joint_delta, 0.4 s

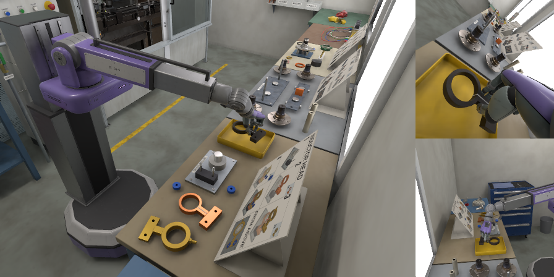R joints -14 83 204 34 -63 -77, 748 268 928, 14 -3 -99, 21 98 0, 15, tips 15 33 122, 24 63 123, 5 64 122, -8 29 64, -17 31 56. Torso joints 711. Camera 1012 -617 1594, -37 69 -62, 86 50 4

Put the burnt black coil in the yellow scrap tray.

R503473522533463380485t507545469i495471489m500476487r500500498l500500501
